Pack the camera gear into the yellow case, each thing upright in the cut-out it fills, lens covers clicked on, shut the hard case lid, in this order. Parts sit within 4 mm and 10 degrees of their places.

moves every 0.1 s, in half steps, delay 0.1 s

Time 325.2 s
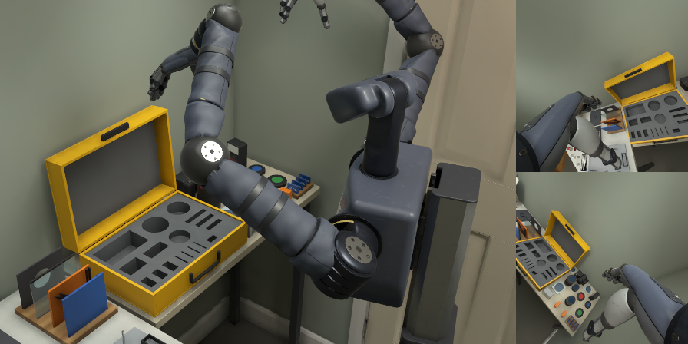C532 R530657701500600500405500532096t515488623i521606624m504606625r487607622l472604602e607665683 L456670612500600500595500468096t515512623i521394624m504394625r487393622l472396602e473666537

hold
R500496500 L500496500
R500488500e500488500 L500488500e500488500
R501476499e501476501 L500476500e499476499
R501464499e501464501 L501464499e499464499
R500454497e499456499 L501454499e501458501
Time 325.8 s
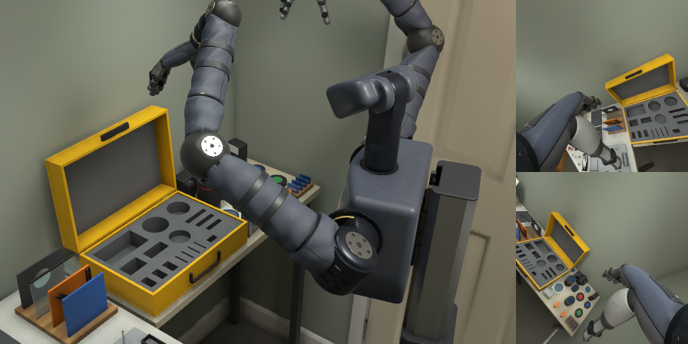C532 R530652701500600500405500532096t515488623i521606624m504606625r487607622l472604602e607660683 L456665612500600500595500468096t515512623i521394624m504394625r487393622l472396602e473661537

R499444499e494448494 L501446499e506452503
R500450500e496452496 L499450499e504454501
R500458500e500458500 L499458499e500458500
R500460500e501460501 L500460500e499458499
R500458500e501458501 L500458500e499458499
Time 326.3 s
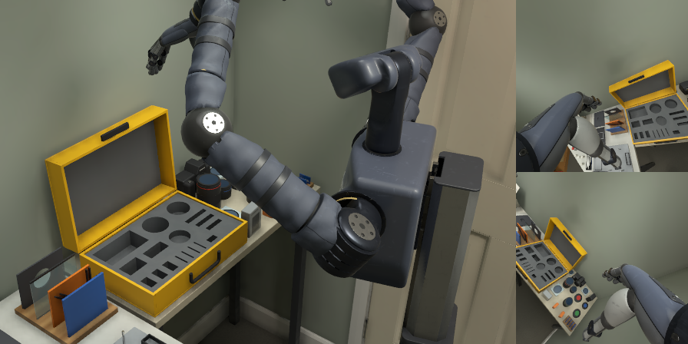C532 R530639701500600500405500532096t515488623i521606624m504606625r487607622l472604602e606647682 L456652612500600500595500468096t515512623i521394624m504394625r487393622l472396602e473649538

R501458499e501458501 L500456500e500458500
R501458499e500458500 L501458499e500458500
R500458500e500458500 L501458499e500458500
R500458500e500458500 L499458499e499458499
R500456500e500456500 L499456499e500456500
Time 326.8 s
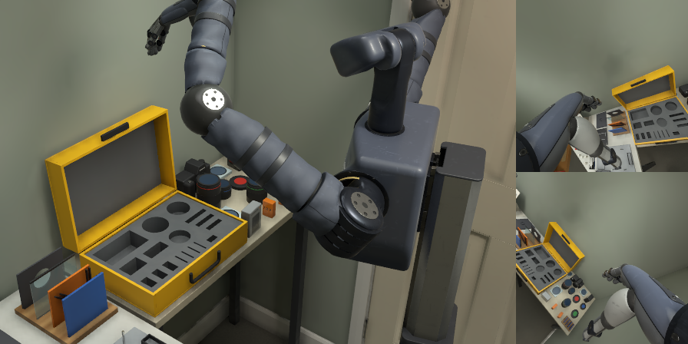C532 R530629701500600500405500532096t515488623i521606624m504606625r487607622l472604602e607638682 L456641612500600500595500468096t515512623i521394624m504394625r487393622l472396602e473640538

R500456500e500456500 L500458500e500458500
R499458499e500458500 L500458500e500458500
R500458497e500460500 L500458500e500458500
R501460499e501460501 L501460499e500458500
R500466500e503464503 L501466499e497462497
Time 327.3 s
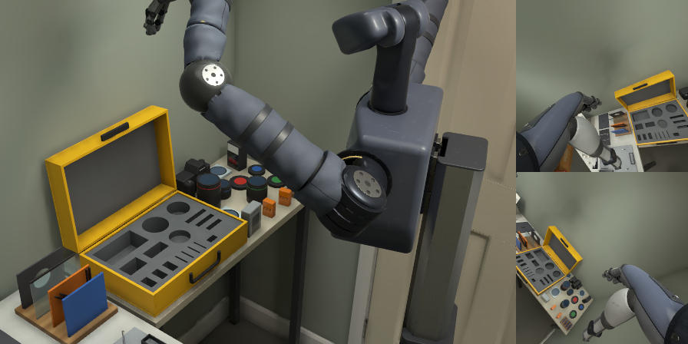C532 R530616701500600500405500532096t515488623i521606624m504606625r487607622l472604602e607625682 L456629612500600500595500468096t515512623i521394624m504394625r487393622l472396602e473626538

R500476500e506474506 L500476500e493472496
L500488500
hold
hold
hold
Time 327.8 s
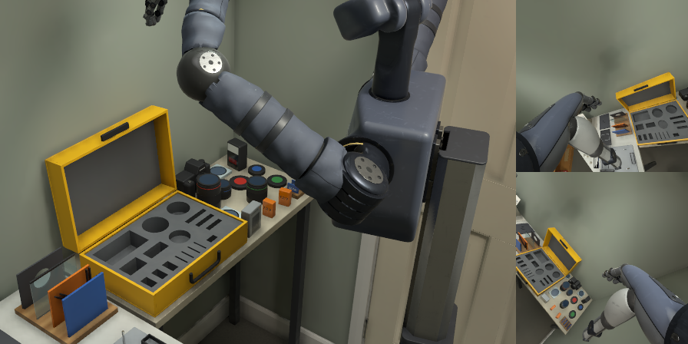C532 R530613701500600500405500532096t515488623i521606624m504606625r487607622l472604602e607621683 L456626612500600500595500468096t515512623i521394624m504394625r487393622l472396602e473623537

hold
hold
L499502499
L496510501499502499500
L490522504499506499500
L486534506497508497500
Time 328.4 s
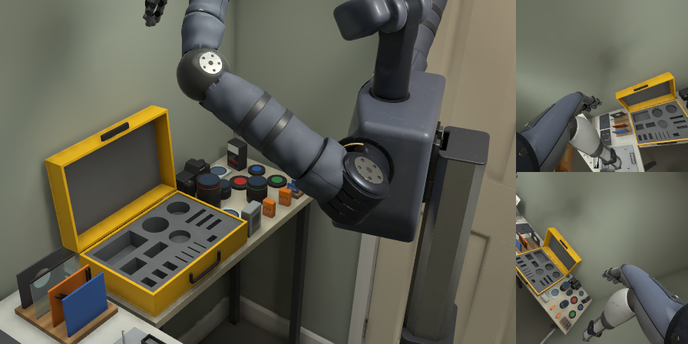C532 R530613701500600500405500532096t515488623i521606624m504606625r487607622l472604602e607621683 L456627612501600499594499467096t515512623i521394624m504394625r487393622l472396602e472624537

L482548507499512496500
L479562510497514494500e472552500
L479574510497518494500e467566498
L479588510496520493500e467570496
L482598510496522493500e469578491
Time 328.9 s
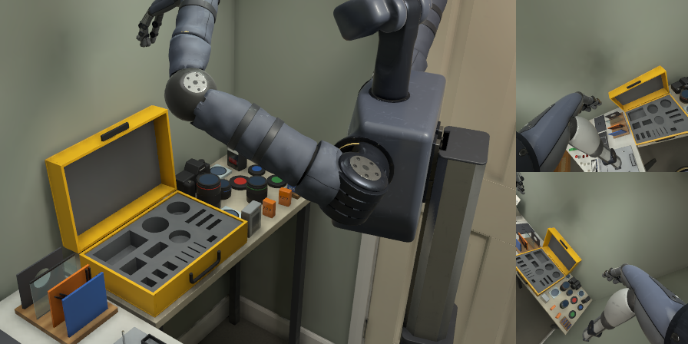C532 R530613701500600500405500532096t515488623i521606624m504606625r487607622l472604602e607621683 L452641614504600497590495456096t515512623i521394624m504394625r487393622l472396602e466634537

L484606510497524491500e472588491
L490614507500526492500e475598489
L499622504500528492500e479606482
L507628501501528490500e485610482
L513630499501528490500e494616477
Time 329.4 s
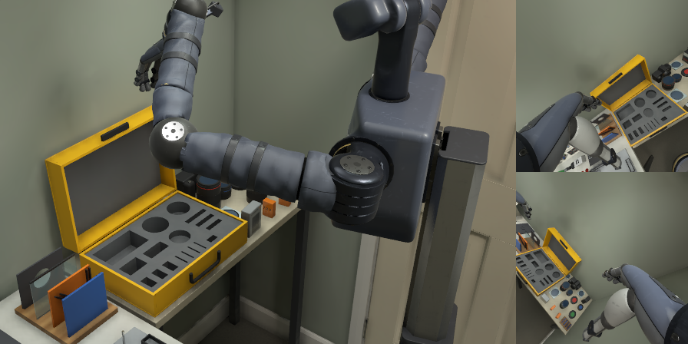C532 R530613701500600500405500532096t515488623i521606624m504606625r487607622l472604602e607621683 L449674617511599493575487435096t515512623i521394624m504394625r487393622l472396602e458665533

L523630497503528492500e503618475
L533624493506528492500e511616469
L541622490509528492500e521616468
L548616486509526492500e530612465
L554608483510524493500e537606463
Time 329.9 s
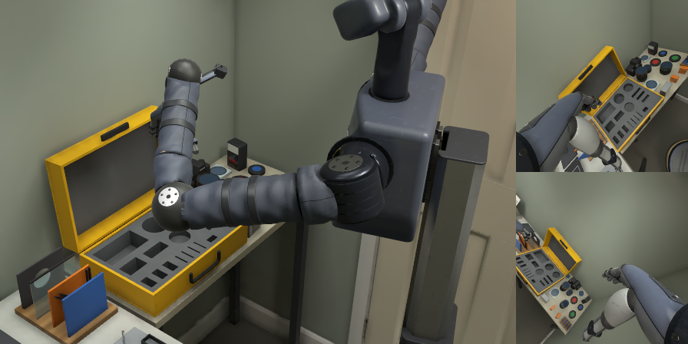C532 R530613701500600500405500532096t515488623i521606624m504606625r487607622l472604602e607621683 L457708615517598494554486417096t515512623i521394624m504394625r487393622l472396602e462696525

L557598481510522493500e543598461
L561590482510520493500e547590462
L562580481511518494500e551580461
L561568479510516496500e553572462
L558558479510514496500e553560465
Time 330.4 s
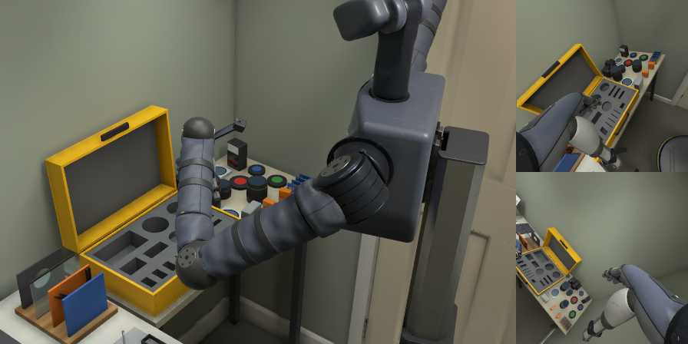C532 R530613701500600500405500532096t515488623i521606624m504606625r487607622l472604602e607621683 L473733610522598500536492407096t515512623i521394624m504394625r487393622l472396602e475719514

L555550482510514496500e550552468
L550540482509512497500e547544471
L543532483507508499500e540536475
L535524487507506499500e533526479
L527518490504506499500e527520485
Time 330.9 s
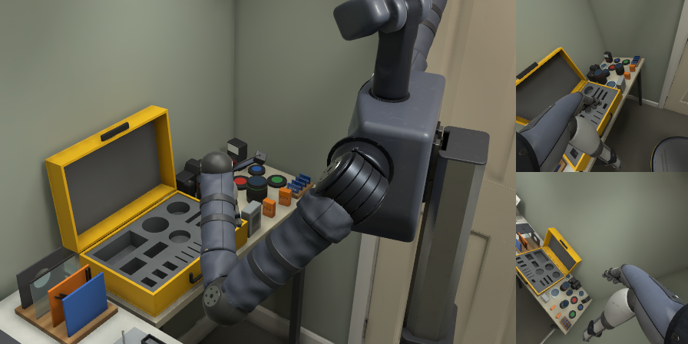C532 R530613701500600500405500532096t515488623i521606624m504606625r487607622l472604602e607621683 L486744606524597505527499404096t515512623i521394624m504394625r487393622l472396602e487730507

L520512492
L511508494501502499500
hold
L500500500
hold
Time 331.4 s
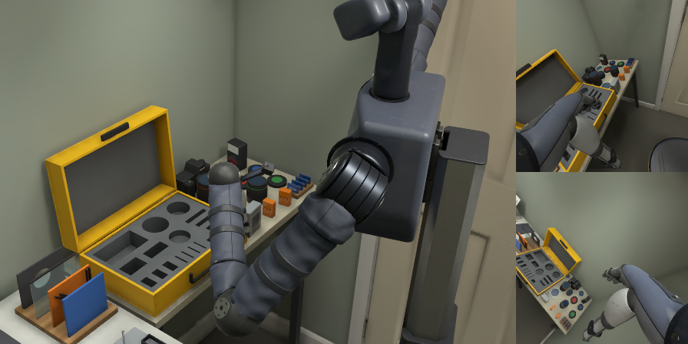C532 R530613701500600500405500532096t515488623i521606624m504606625r487607622l472604602e607621683 L490746605525597507524500403096t515512623i521394624m504394625r487393622l472396602e489732505

hold
B500500501
B500500511
B500500528
R496498499 B500500544
R493498496 B500500548
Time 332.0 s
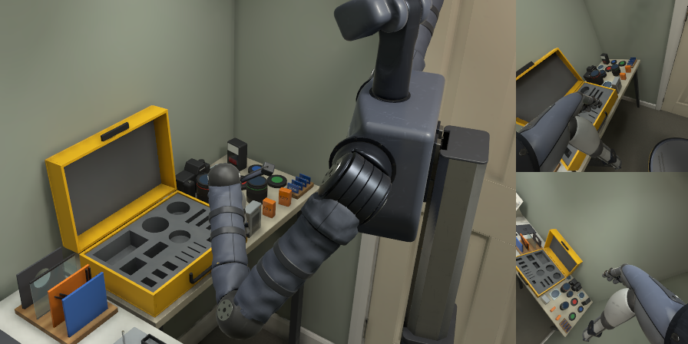C532 R523613699500600500404500527096t515488623i521606624m504606625r487607622l472604602e598621685 L488746601525597508529500404096t515512623i521394624m504394625r487393622l472396602e494732499

L496500496 B500500541
B500500524
hold
R508500506 L506498506
hold
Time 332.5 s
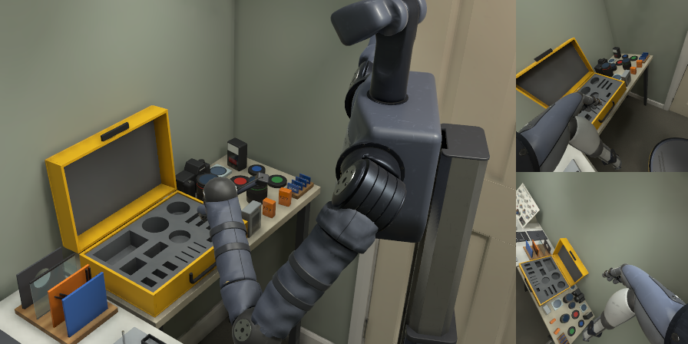C532 R509613692500600500402500517096t515488623i521606624m504606625r487607622l472604602e588621687 L484746591524597511539500408096t515512623i521394624m504394625r487393622l472396602e499732493

hold
R497500497
hold
hold
hold
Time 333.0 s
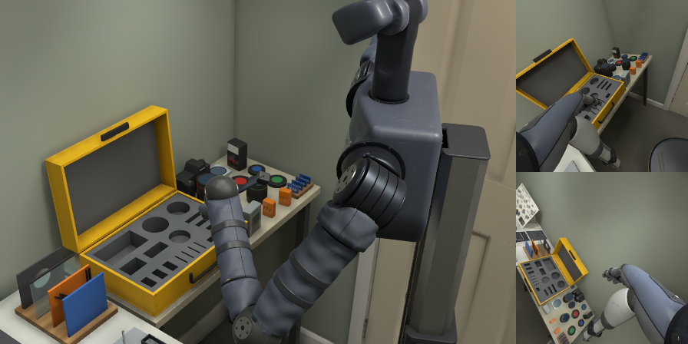C532 R509613693500600500402500518096t515488623i521606624m504606625r487607622l472604602e589621687 L484746592524597510538500408096t515512623i521394624m504394625r487393622l472396602e499732493

hold
hold
R496504499
R487516501499498499500
R473538507494496497500
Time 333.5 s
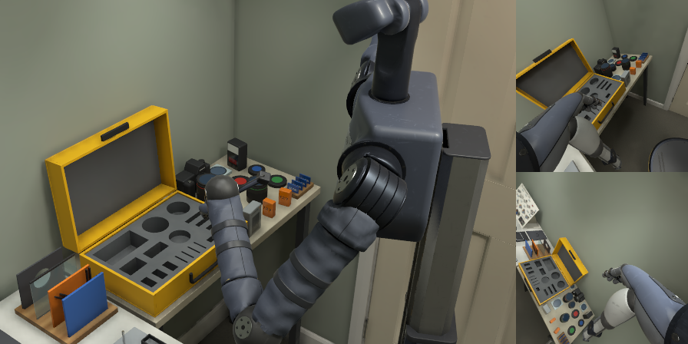C532 R510613693500600500402500518096t515488623i521606624m504606625r487607622l472604602e589621687 L485746592524597510538500408096t515512623i521394624m504394625r487393622l472396602e499732493

R456568512489496497500
R442598512484494496500
R431626507480492494500
R425652493477488494500e473572541
R428672473472486494500e474584539
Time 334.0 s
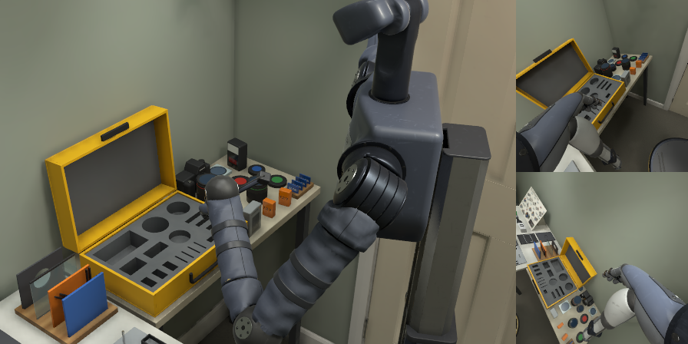C532 R495638695505599487401506511096t515488623i521606624m504606625r487607622l472604602e582635696 L485746592524597510538500408096t515512623i521394624m504394625r487393622l472396602e499732493

R435686449467486496500
R447696426463486494500
R471720428468490487500
R505750445479494473500
R534762444489492466500e491630503 Le500500500
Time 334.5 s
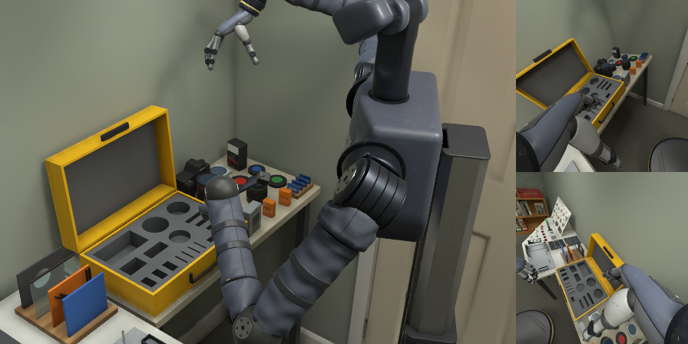C532 R483686680515591462401515497096t515488623i521606624m504606625r487607622l472604602e577658703 L485746592524597510538500408096t515512623i521394624m504394625r487393622l472396602e499732493

R556748425493488467500e500614492
R571718404493486470500e507612482
R580684390492484474500e511606475
R583650387492484480500e516590470
R576616394492484486500e519574470
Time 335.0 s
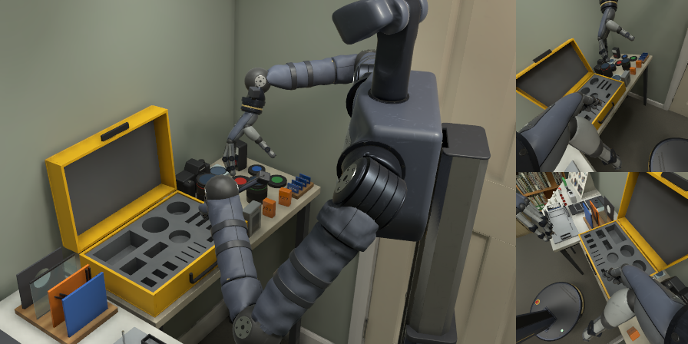C532 R502751655547577458412544482096t515488623i521606624m504606625r487607622l472604602e578695698 L485746592524597510538500408096t515512623i521394624m504394625r487393622l472396602e499732493

R566584407492486491500e517560472
R554560427493490493500
R538540448496492496500
R519520473
R507506490499498499500
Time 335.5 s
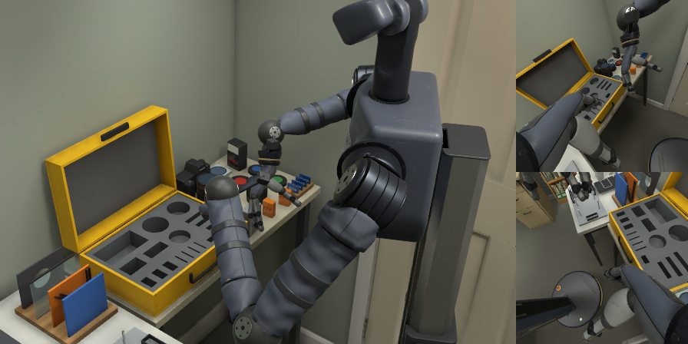C532 R516769635557571459418549470096t515488623i521606624m504606625r487607622l472604602e581706693 L485746592524597510538500408096t515512623i521394624m504394625r487393622l472396602e499732493

hold
hold
hold
R500502497500502500500
R501510484496504499500
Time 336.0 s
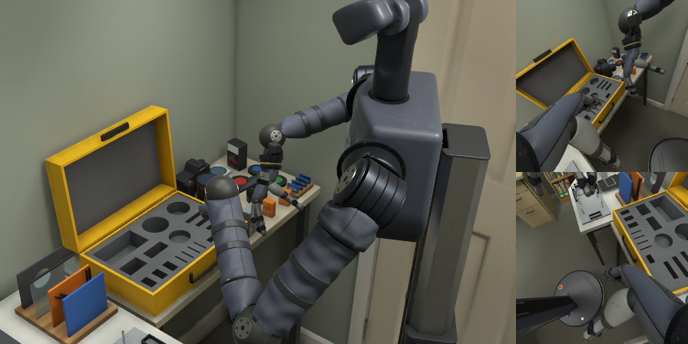C532 R517770635557570458418549470096t515488623i521606624m504606625r487607622l472604602e581706693 L485746592524597510538500408096t515512623i521394624m504394625r487393622l472396602e499732493

R504524459489506497500
R507536434483512497500
R510544408476516496500
R516548386470520493500
R519546363466522491500
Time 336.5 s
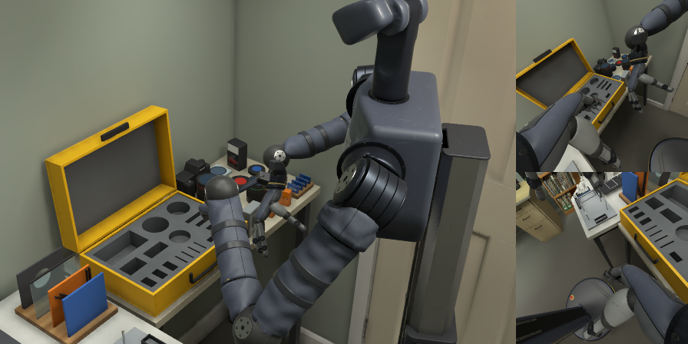C532 R518778618555561443417547470096t515488623i521606624m504606625r487607622l472604602e583716686 L485746592524597510538500408096t515512623i521394624m504394625r487393622l472396602e499732493

R521536345465522490500
R522526335465522490500e522566411
R519510332465524490500e522558408
R519498337466522489500e522550405
R516486349469520489500e520542407
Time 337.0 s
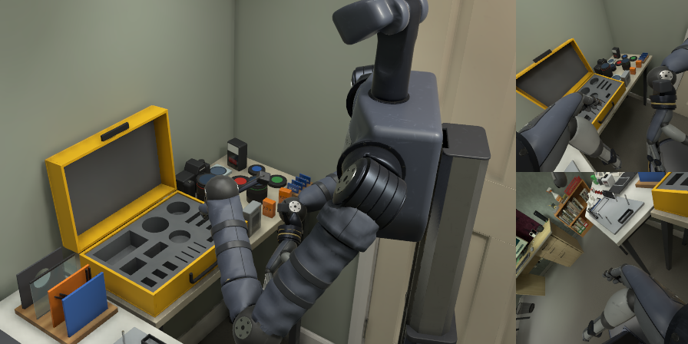C532 R523784574545532417416546472096t515488623i521606624m504606625r487607622l472604602e588734664 L485746592524597510538500408096t515512623i521394624m504394625r487393622l472396602e499732493

R513476369472516491500e519532417
R510474394479512493500e513522431
R506478424484510496500e509514449
R503486455490506496500
R502492482
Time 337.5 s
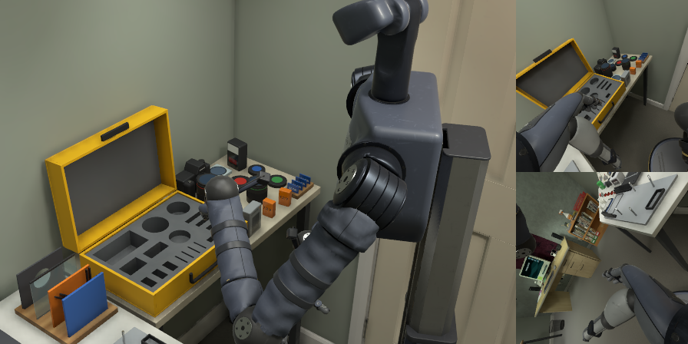C532 R526777544536510407416546472096t515488623i521606624m504606625r487607622l472604602e592742643 L485746592524597510538500408096t515512623i521394624m504394625r487393622l472396602e499732493

hold
hold
hold
B500500499
B498500493
B495500484
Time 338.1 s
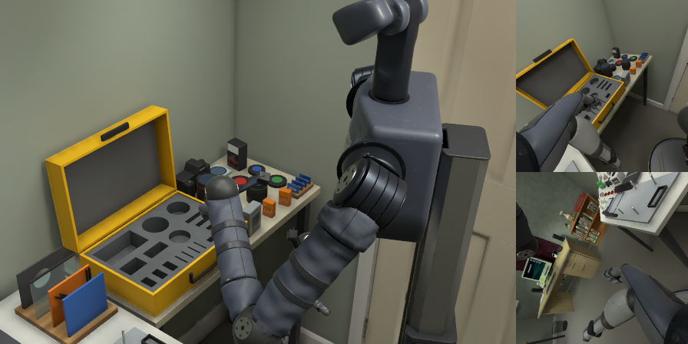C532 R526777543535509407416547473096t515488623i521606624m504606625r487607622l472604602e592743642 L485746592524597510538500408096t515512623i521394624m504394625r487393622l472396602e499732493

B493500474
B491500465
R501500501499502501500 L503500503 B488500456
B485501448
B483501440
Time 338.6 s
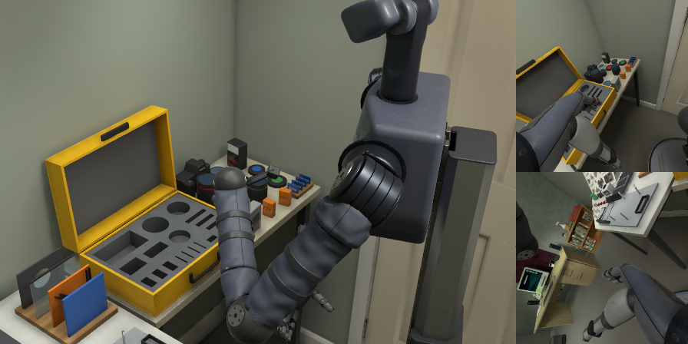C532 R529777549521509403413546485096t515488623i521606624m504606625r487607622l472604602e609743637 L495746603525597507525500403096t515512623i521394624m504394625r487393622l472396602e495732503

L503498500 B482501435
B480501430
B479502425
B478502421
B477502419
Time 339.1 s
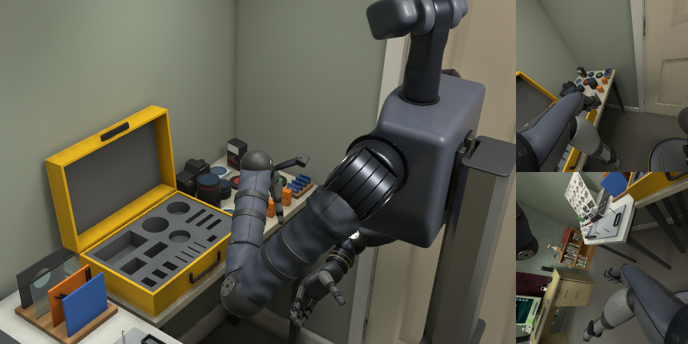C532 R536777557497509400412546507096t515488623i521606624m504606625r487607622l472604602e632743625 L516746618526597500501500400096t515512623i521394624m504394625r487393622l472396602e492732519

B477502419
B477502418
B477502420
B478502422
B479502425
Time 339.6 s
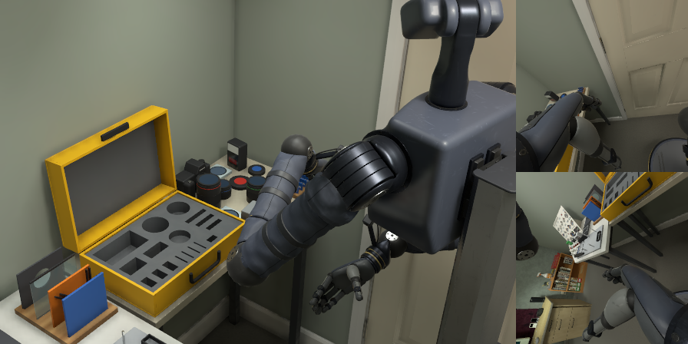C532 R548777565467509406418546533096t515488623i521606624m504606625r487607622l472604602e660743601 L547746629525597493471500404096t515512623i521394624m504394625r487393622l472396602e495732541

B480502429
B482501435
B484501442
B485501448
B487501455
